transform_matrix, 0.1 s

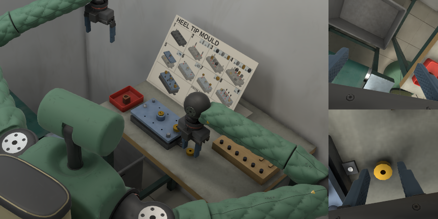R 518 -119 26, 0 0 -100, -24 -97 0, 46. L 719 439 183, 1 0 -100, 0 -100 0, 110. Camera -594 -631 1283, 65 37 -66, 54 -84 6
right matrix: 0.972 -0.237 -0.004 0.518 -0.237 -0.972 0.004 -0.119 -0.005 -0.003 -1.000 0.026; gripper: 0.046
left matrix: 1.000 0.001 0.005 0.719 0.001 -1.000 -0.001 0.439 0.005 0.001 -1.000 0.183; gripper: 0.110

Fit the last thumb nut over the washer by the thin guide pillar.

right matrix: 0.972 -0.236 -0.004 0.517 -0.236 -0.972 0.004 -0.117 -0.005 -0.003 -1.000 0.021; gripper: 0.006
left matrix: 1.000 0.001 0.005 0.719 0.001 -1.000 0.000 0.439 0.005 0.000 -1.000 0.183
